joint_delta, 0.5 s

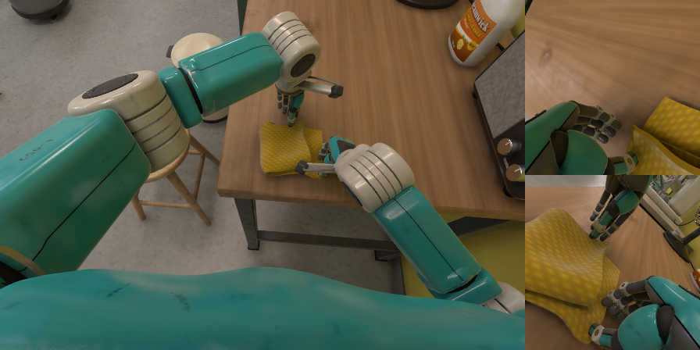R joints 12 29 -34 123 5 -78 57, 319 -82 13, 3 21 -98, 99 -15 0, 17, tips 10 17 82, 14 44 83, 2 45 83, -8 44 81, -18 46 72. L joints 69 4 -73 60 50 -76 45, 404 -26 27, -37 2 -93, -91 17 37, 24, tips 10 -14 82, 14 -48 83, 2 -48 83, -8 -48 80, -18 -50 72. Torso joints 308. Camera 107 4 415, 41 4 -91, 8 -100 0

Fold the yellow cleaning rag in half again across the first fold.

R498500499497498504500504t498497501i499501500r500501500l500500500 L490489496471495518489501t500501500i500500500r500500500l500500500
